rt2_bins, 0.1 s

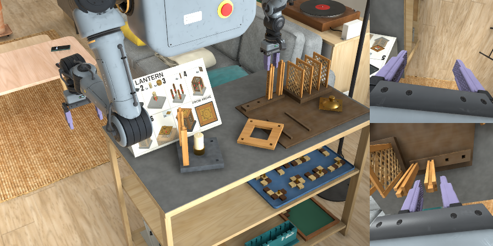R 360 -593 1014, 0 0 -100, -1 100 0, 36. L 275 280 1109, 0 0 -100, 0 100 0, 94. Base. Camera -991 533 1966, 72 -36 -59, -48 -87 -5

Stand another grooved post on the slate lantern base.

0 128 128 121 128 128 128 156 128 128 128 128 128 128 0 128 128 128
